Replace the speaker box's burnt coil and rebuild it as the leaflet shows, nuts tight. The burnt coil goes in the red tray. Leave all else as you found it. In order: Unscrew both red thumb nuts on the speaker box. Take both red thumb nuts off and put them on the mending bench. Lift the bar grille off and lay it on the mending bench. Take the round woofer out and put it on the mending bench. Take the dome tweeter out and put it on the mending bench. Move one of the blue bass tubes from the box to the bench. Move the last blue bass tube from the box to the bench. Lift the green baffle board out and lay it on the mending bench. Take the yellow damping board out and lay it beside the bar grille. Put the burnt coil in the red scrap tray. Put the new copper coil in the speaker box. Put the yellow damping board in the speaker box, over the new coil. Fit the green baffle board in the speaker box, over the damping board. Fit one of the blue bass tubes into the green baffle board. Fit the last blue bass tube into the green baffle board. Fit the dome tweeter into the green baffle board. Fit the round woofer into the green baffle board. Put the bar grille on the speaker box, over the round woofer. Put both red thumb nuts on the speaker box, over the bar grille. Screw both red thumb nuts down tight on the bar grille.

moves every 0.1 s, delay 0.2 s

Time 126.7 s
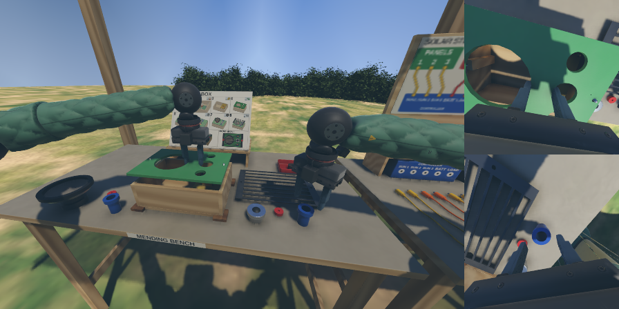C525 R555581337500600500559500419058e673540297 L467568371500600500599500485041e349531331

R499509498500500500466 L499508499501500500515
R499504498 L499503499
R500501499
L500499499
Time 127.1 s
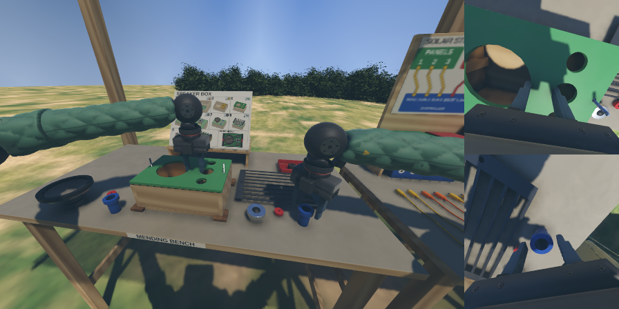C525 R555587337500600500559500419043e674543297 L467574371500600500599500485051e348533331

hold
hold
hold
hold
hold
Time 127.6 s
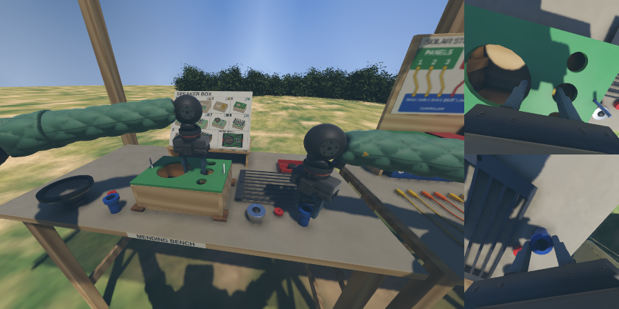C525 R555587337500600500559500419042e674543297 L467574371500600500599500485056e348533331

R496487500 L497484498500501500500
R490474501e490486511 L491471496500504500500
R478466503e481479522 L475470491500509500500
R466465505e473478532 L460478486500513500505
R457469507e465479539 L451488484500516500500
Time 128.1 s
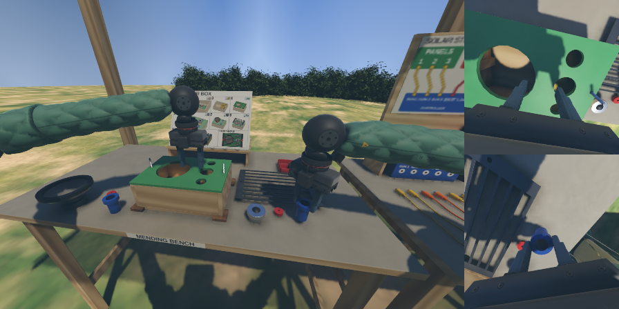C525 R551579338500600500558500419042e669537301 L462565369500600500598500478056e345530327

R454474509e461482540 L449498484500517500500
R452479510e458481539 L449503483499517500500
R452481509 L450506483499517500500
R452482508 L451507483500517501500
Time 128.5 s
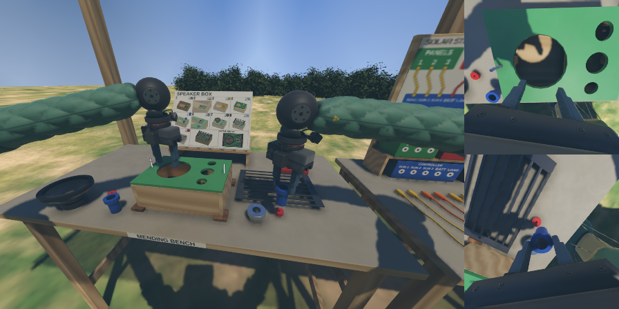C525 R532567342500600499559499419042e654527317 L441563363501600500589500455061e330536311

R452483508 L451507483500517501503
R452484509e454486529 L452507483500517501500e474517456
R452484509e453486526 L453509484500516500500e476516455
R452484509e452487524 L458510485500515500494e481515460
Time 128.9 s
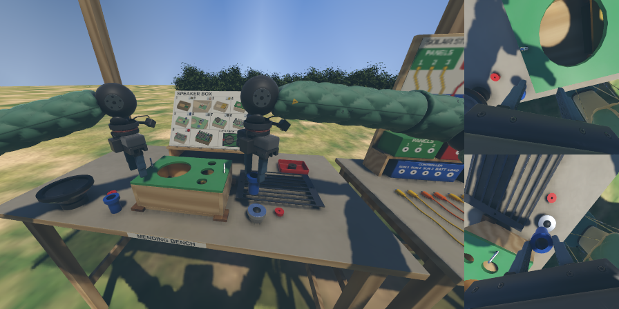C525 R511561346501600499559499419042e635520331 L420567356500600500575500434064e318545291

R452486509e452490523 L465511487500513501500
R455489509e454492520 L476512491500509501500
R458492509 L484512494500506500500
R463497507 L492508496
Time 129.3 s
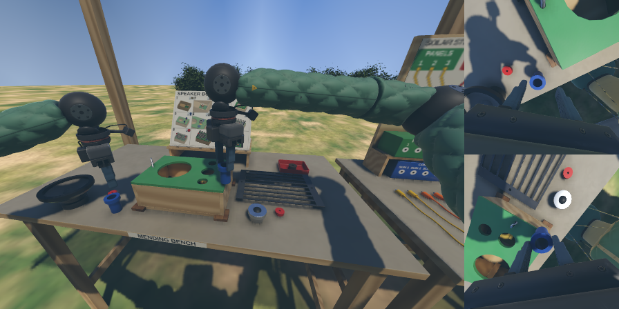C525 R491555351501600499559499419042e615514341 L405573352500600500561500421058e311550275

R471503505
R483509503
R493512500
R499507499
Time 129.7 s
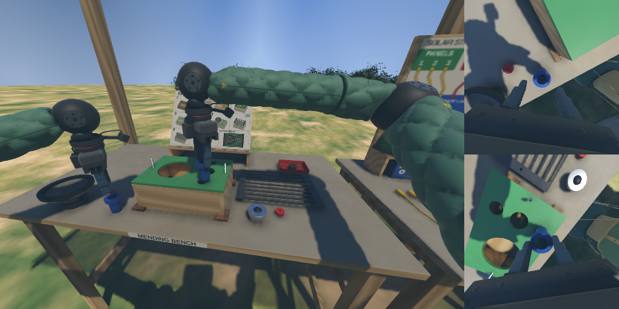C525 R478556354501600499559499419042e604513345 L402575351501600500559500419058e310552271

R500501499
hold
hold
hold
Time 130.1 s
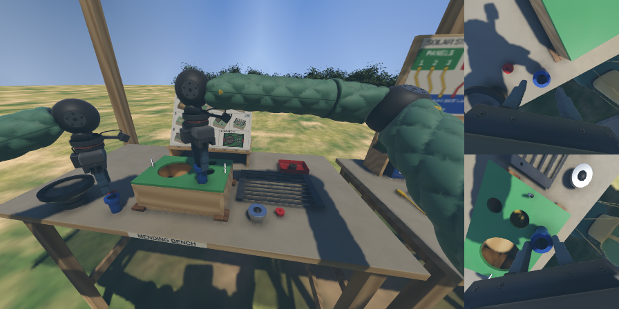C525 R477559354500600500559500419042e602514346 L402575351500600500559500419058e310552271

hold
R502499499 L502498500
R503499498 L503498500
hold
hold
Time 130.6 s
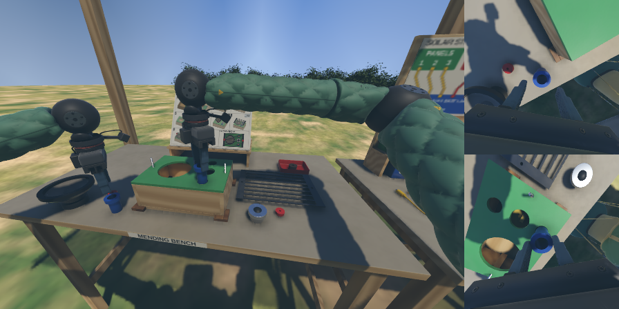C525 R477559354500600500559500419042e603515346 L403575351500600500559500419058e310552272

R501498499
hold
R501498499
R500497499
R500498499
R500501499
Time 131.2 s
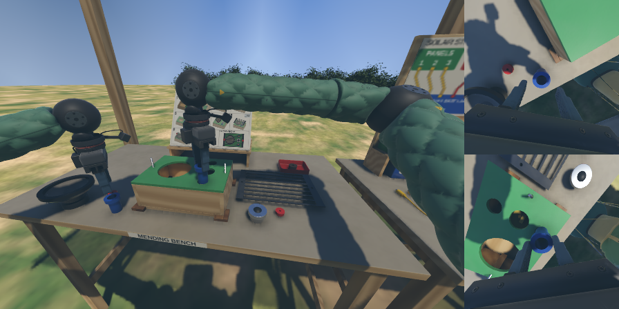C525 R477559354500600500559500419042e603514346 L403575351500600500559500419058e310552272

R501503499
R501501499
R501499499
hold
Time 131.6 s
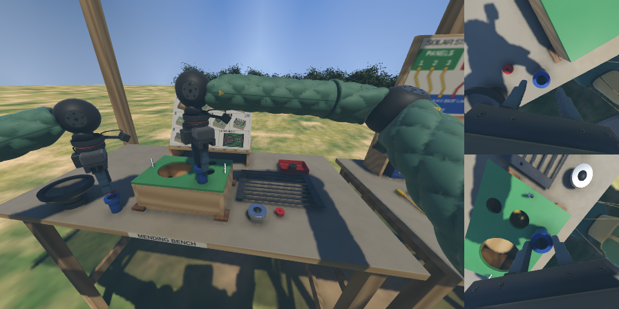C525 R477560354500600500559500419042e603515346 L403575351500600500559500419058e310552272

hold
R501508499 L501509498
R501517499e498509504 L501520498
R501519499 L501523499500500501500
R501516499 L501519500
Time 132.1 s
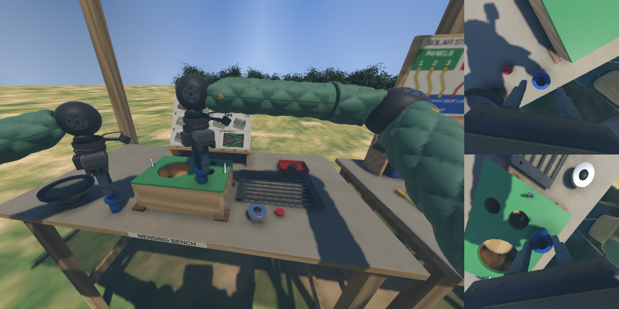C525 R477564354500600499559499419042e603517347 L403580351500600500559500419058e310553271

R501512499 L501514499
R501508499500500500516 L500509498500500500466
L501504498
L501501499
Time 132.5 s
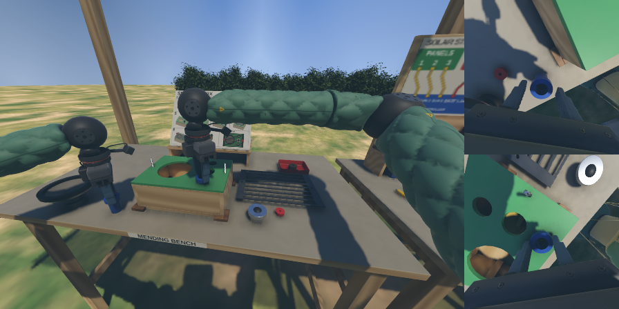C525 R477570354500600500559500419043e603519347 L403587351500600500559500419058e310554270

hold
hold
L501499499
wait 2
R505484498 L501484499
R512472496 L501469499
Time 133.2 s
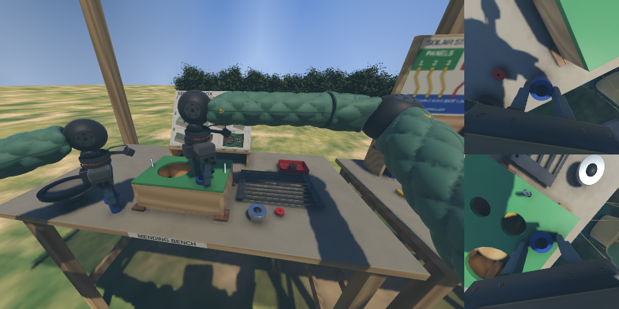C525 R477570354500600500559499419058e603520348 L403587351500600500559500419042e310555270

R528476491 L502454499
R543490486500500500515e538502486 L504449500
R551504485e546509483 L515450505e508482527
R550514486e545516484 L527458510500500500500
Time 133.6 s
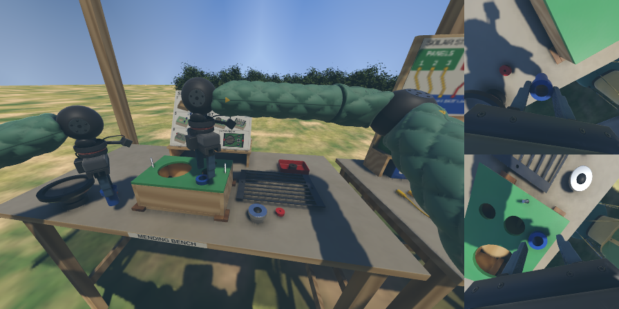C525 R485562352500600500559500419058e614517343 L403573351500600500559500419042e312551274

R548520487500500500500e543519483 L537471516
R546522486e543520481 L545481519
R540522487e536520483 L548490519
R535521489e531519484 L549494520
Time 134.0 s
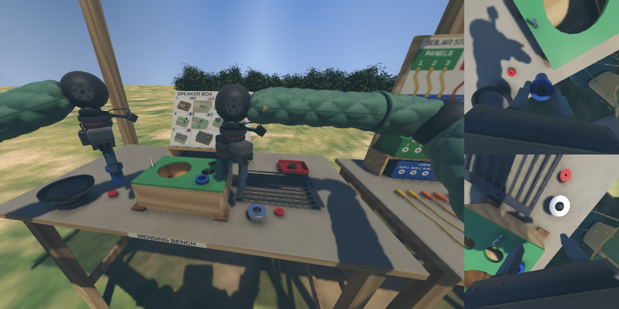C525 R506569346500600500559500419073e633523334 L415558357500600500559500419042e319542292

R525519492e522517489 L550497520
R517517494e515515493 L551498521
R508510497 L550498521
L549498520
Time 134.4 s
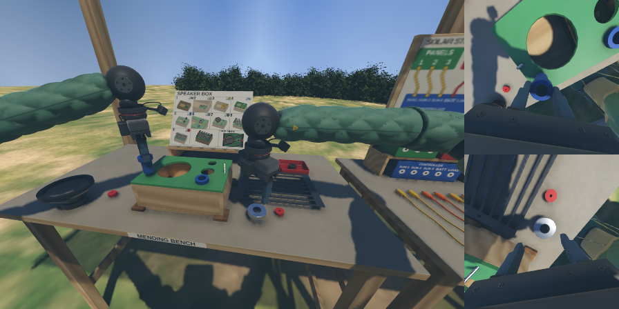C525 R519578342500600500559500419073e644530327 L436556365500600500559500419042e331535312

L550498520e539490542
L550498520e540490540
L548498519e541492537
R501499498 L546499518e540495534
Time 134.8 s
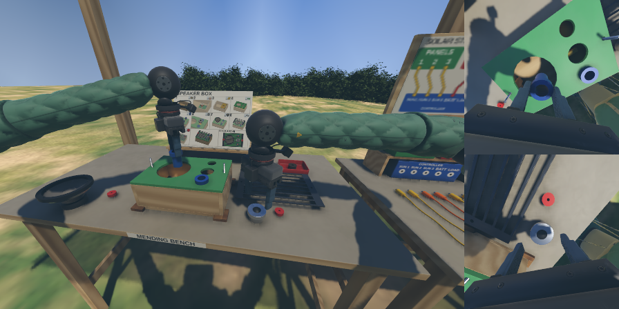C525 R520580341500600500559500419073e644530327 L458556375500600500559500419042e347530329

L540501516e536498529
L533502513e530498523
L523504508
L513505504
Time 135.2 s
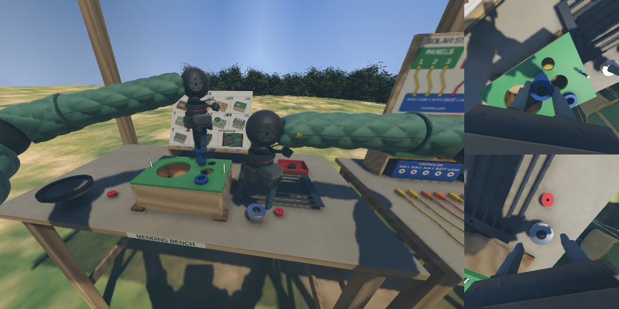C525 R520580341500600500559500419073e644530327 L476557382500600500559500419042e362527340

L506503502
L502500500
hold
hold
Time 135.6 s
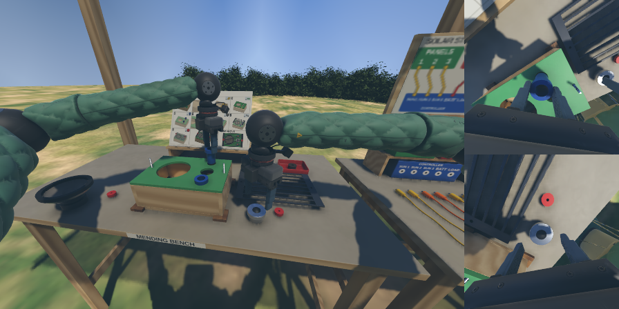C525 R520580341500600500559500419073e644530327 L481559384500600500559500419042e365527342

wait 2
L499498498
R499499499
hold
L500499499
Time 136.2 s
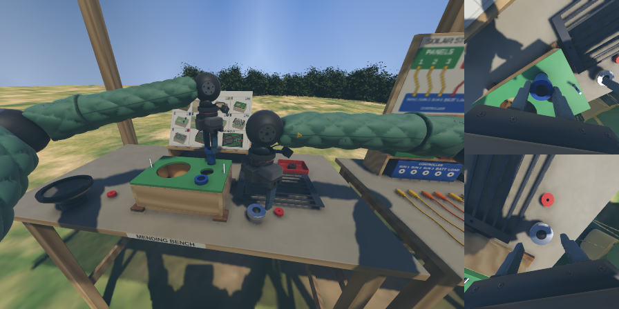C525 R519580341500600500559500419073e644530327 L481559384500600500559500419042e364527342

hold
hold
L501499499
L501501499
L500503499
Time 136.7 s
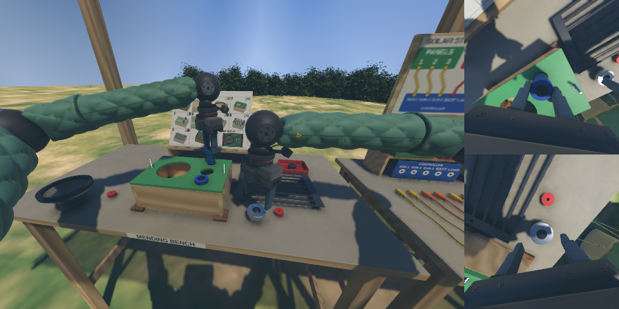C525 R519580341500600500559500419073e644530327 L481559384500600500559500419042e364527342

L500504499
hold
hold
L501499498
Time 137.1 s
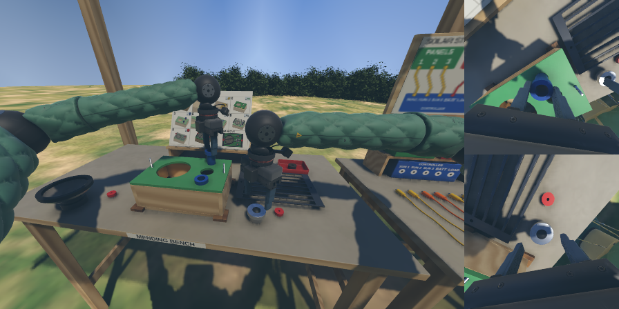C525 R519580341500600500559500419073e644530327 L481561384500600500559500419042e364528342

hold
L500499499
hold
hold
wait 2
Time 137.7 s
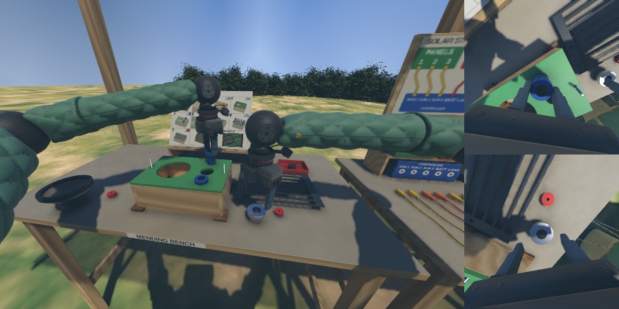C525 R519580341500600500559500419073e644530327 L481561384500600500559500419042e364528342

R500510499 L500507500
R500520500500499500500 L500516500
R500524500 L501520499
R500520499 L501517499
R501515498 L500512499
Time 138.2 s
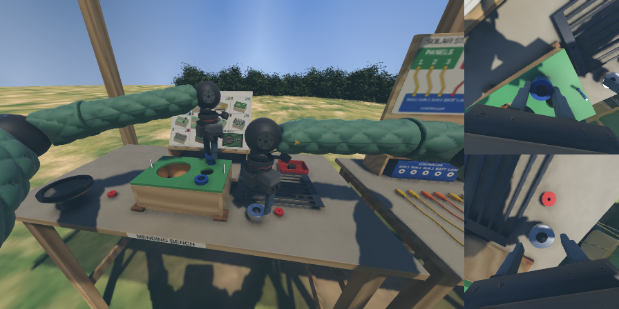C525 R519587341500600500559500420073e644534328 L481567384500600500559500419042e364532343

R501509498501500500465 L500508498500500500516
R500504499
R500502499 L500500499
hold
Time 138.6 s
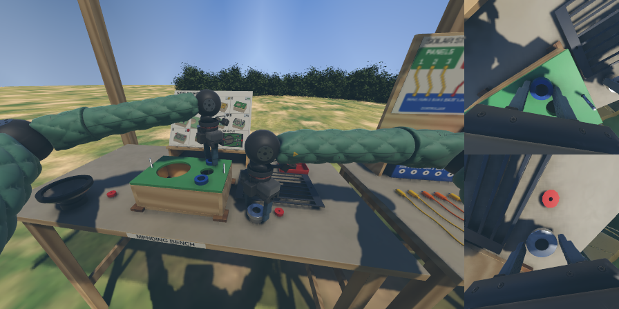C525 R519592341500600500559500420056e644537329 L481571384500600500559500419058e363534343

hold
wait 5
L501498498
hold
hold
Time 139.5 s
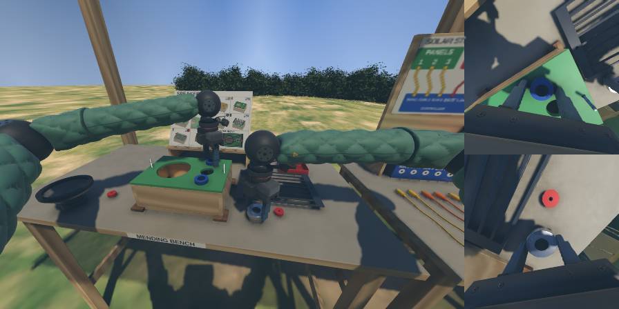C525 R519592341500600500559500420056e644537329 L481571384500600500559500419058e363534343

hold
R500486499e500494498 L497484499e502493500
R500470499e499485497 L491471497500499500500
R496455499e496478498 L477467493500497500500
R491450500e490478502 L463474490500496500523
